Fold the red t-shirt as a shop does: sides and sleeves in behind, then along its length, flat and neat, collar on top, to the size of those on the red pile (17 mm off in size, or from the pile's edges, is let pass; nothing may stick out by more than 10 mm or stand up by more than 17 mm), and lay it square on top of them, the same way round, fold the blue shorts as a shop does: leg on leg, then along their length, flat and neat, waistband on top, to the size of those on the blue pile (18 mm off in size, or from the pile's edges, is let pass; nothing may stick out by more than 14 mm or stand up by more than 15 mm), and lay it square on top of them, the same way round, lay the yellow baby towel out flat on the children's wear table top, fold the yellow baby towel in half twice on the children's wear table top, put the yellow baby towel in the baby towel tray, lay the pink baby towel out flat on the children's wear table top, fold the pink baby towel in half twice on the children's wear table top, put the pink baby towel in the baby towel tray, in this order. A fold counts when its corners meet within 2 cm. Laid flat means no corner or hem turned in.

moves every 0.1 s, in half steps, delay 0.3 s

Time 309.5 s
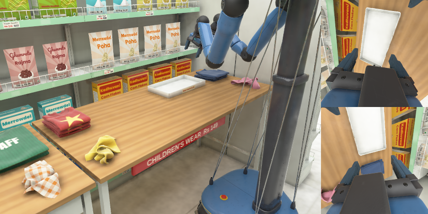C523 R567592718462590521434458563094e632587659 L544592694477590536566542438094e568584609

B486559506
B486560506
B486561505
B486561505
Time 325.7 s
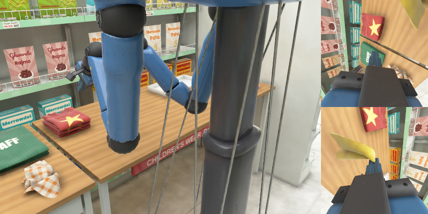C523 R448587541454575548448433554004e531598496 L414587508454574548552567446000e467599429

hold
hold
hold
hold
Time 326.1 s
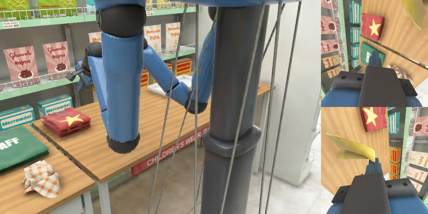C523 R448587541454575548448433554004e531598496 L414587508454574548552567446000e467599429

hold
hold
hold
hold
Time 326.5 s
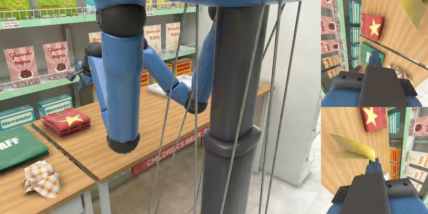C523 R448587541454575548448433554004e531598496 L414587508454574548552567446000e467599429

hold
hold
hold
hold
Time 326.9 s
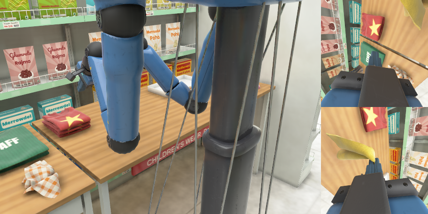C523 R448587541454575548448433554004e531598496 L414587508454574548552567446000e467599429

hold
hold
hold
hold
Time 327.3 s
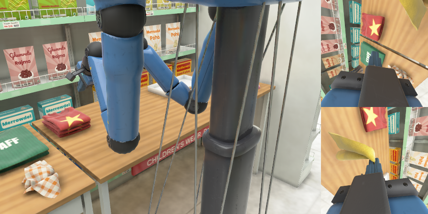C523 R448587541454575548448433554004e531598496 L414587508454574548552567446000e467599429

hold
hold
hold
hold
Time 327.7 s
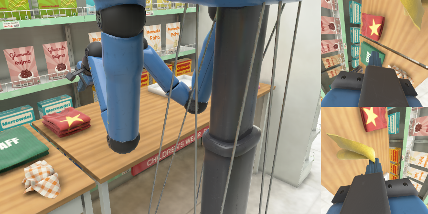C523 R448587541454575548448433554004e531598496 L414587508454574548552567446000e467599429

hold
hold
hold
hold
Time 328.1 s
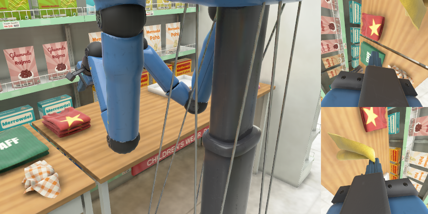C523 R448587541454575548448433554004e531598496 L414587508454574548552567446000e467599429

hold
hold
hold
hold
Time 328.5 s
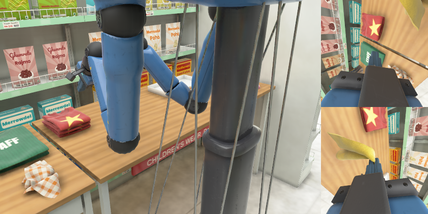C523 R448587541454575548448433554004e531598496 L414587508454574548552567446000e467599429

hold
hold
hold
hold
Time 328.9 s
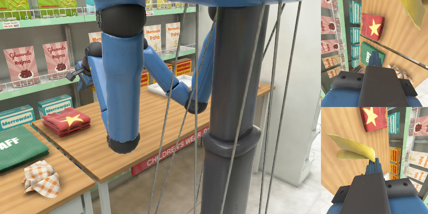C523 R448587541454575548448433554004e531598496 L414587508454574548552567446000e467599429

hold
hold
hold
hold
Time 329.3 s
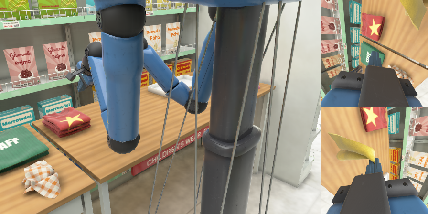C523 R448587541454575548448433554004e531598496 L414587508454574548552567446000e467599429

hold
hold
hold
L506506494502500494500
L512512489506500489514
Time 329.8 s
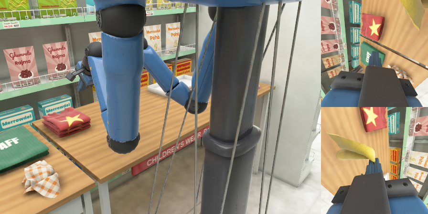C523 R448587541454575548448433554004e531598496 L414587508454574548552567446000e467599429

L513516485507500485507
L514518484508500484509
L516520484508502482500
L518522485509502480508
